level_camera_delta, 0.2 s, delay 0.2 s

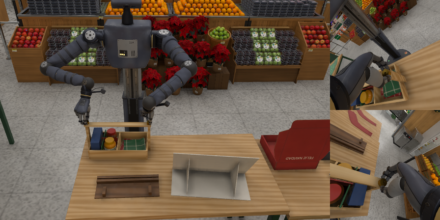R -439 1011 1373, 0 100 0, -24 0 -97, 19, tips 12 30 124, 24 64 125, 5 63 124, -10 43 56, -22 42 51. L -67 1011 1382, 1 100 0, 19 -1 -98, 18, tips 17 -30 123, 24 -62 124, 6 -65 124, -11 -43 56, -22 -42 51. Base. Camera 1231, 1 56 83, 100 -2 0

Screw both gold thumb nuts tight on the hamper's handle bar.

R503499498500536500486t511527490i497488496m500493497r500500500l500500500 L495499500500537501485t492475490i498506498m500512495r500500500l501501501 B500500500
